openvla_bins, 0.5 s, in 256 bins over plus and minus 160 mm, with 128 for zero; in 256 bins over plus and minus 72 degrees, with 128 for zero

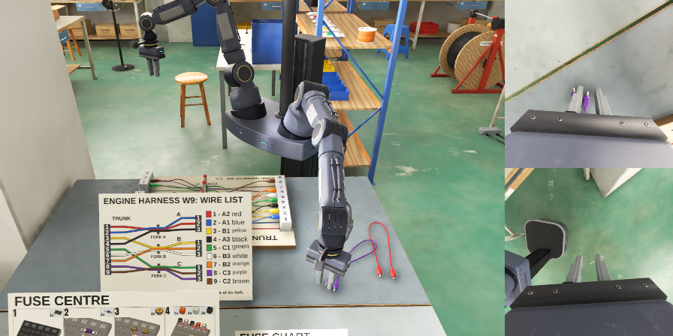R -446 -432 1749, 0 85 52, -87 -25 42, 23. L 207 325 1097, 0 85 52, -84 -29 47, 21. Base. Camera 878, 0 -85 -52

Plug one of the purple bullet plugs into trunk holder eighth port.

128 128 128 128 128 128 54 127 138 132 128 128 128 50 128 128 128
